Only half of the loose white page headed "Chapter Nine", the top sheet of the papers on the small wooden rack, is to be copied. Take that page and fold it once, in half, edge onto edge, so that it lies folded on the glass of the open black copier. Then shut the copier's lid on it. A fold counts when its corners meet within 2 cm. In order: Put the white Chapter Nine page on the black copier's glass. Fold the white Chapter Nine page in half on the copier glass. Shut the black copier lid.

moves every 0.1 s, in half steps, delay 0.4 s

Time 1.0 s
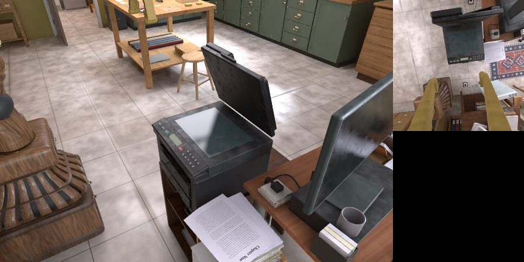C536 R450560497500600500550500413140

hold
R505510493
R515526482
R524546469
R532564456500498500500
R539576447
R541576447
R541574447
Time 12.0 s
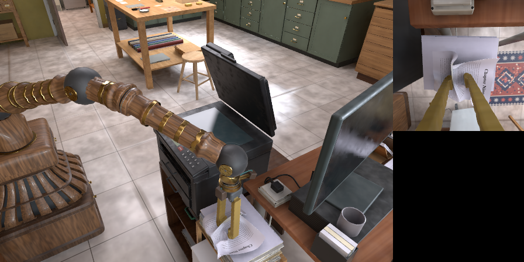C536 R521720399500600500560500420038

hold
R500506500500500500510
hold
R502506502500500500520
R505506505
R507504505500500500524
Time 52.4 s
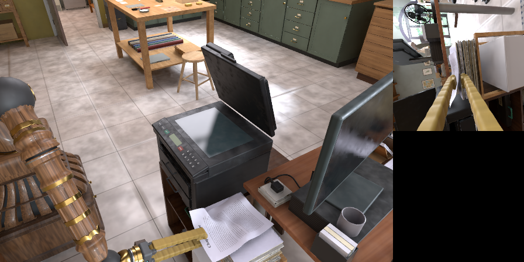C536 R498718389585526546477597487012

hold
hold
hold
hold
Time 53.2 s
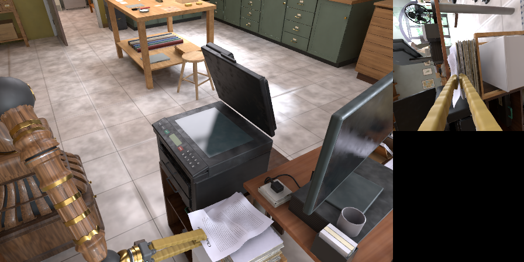C536 R498718389585526546477597487002

R504460503489500521500
R505448505484502526500
R507440505484500528500
R509436507484498530500
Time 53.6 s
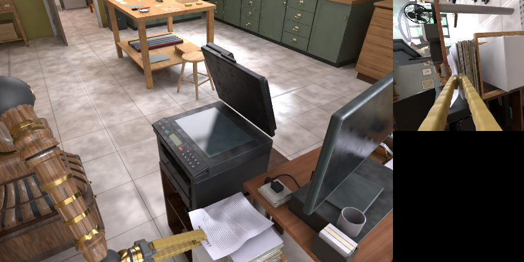C536 R498717389584527546476596487001

R513430512484498528500
R514426514484500528500
R517424512484498526500
R516426514484498526500
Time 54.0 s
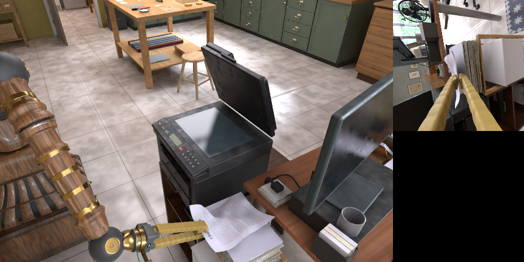C536 R500706390579545543461589479002

R515426512487500522500
R516424514489500519500
R516426514492498517500
R516424516492498513500
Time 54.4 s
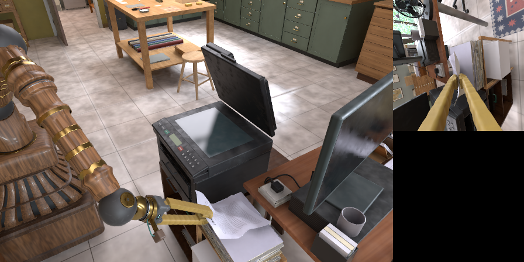C536 R503691393567564537444577468002

R516426518495498509500
R516426516495498509500
R518426517495498509500
R516428516495500509500
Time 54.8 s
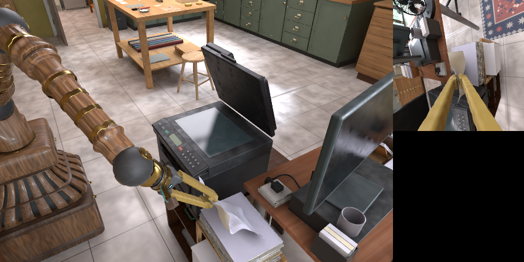C536 R506674395556577532433564462002

R513446512495500507500
R509464509
R503486504
R500494500500500500500
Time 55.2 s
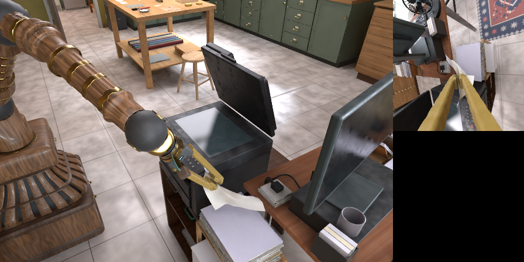C536 R510657399549582529429557458002

R500500500
hold
hold
hold
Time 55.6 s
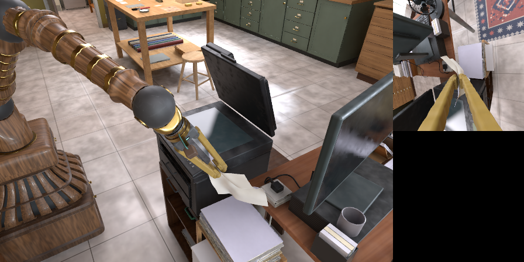C536 R512649401546585527427553457002

hold
hold
hold
hold
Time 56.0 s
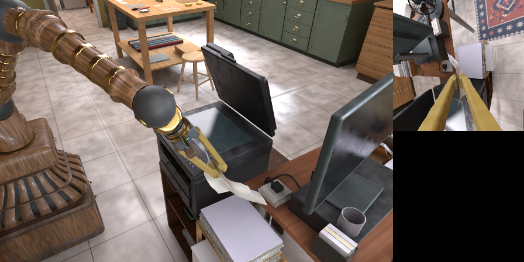C536 R512649401546585527427553457002

hold
hold
hold
hold
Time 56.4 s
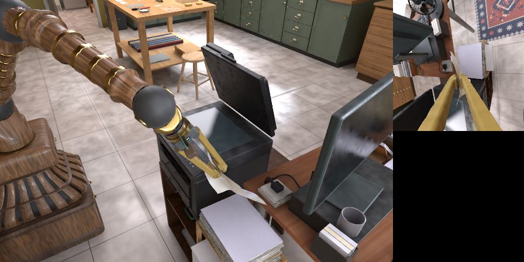C536 R512649401546585527427553457002

hold
hold
hold
hold
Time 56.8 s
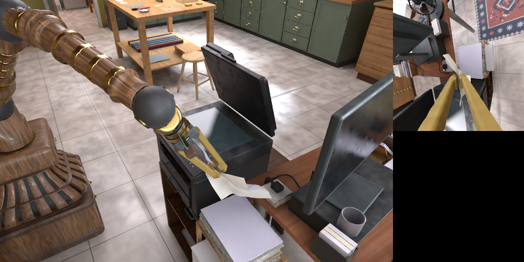C536 R512649401546585527427553457002

hold
hold
hold
hold
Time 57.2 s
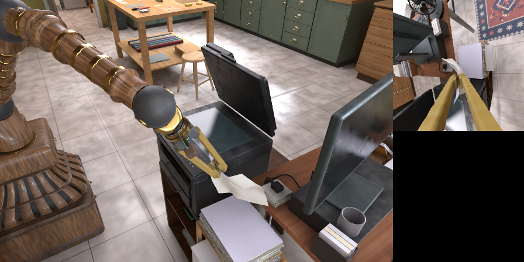C536 R512649401546585527427553457002

hold
hold
hold
hold
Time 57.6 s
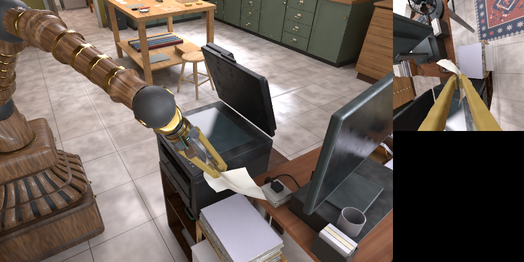C536 R512649401546585527427553457002

hold
hold
hold
hold
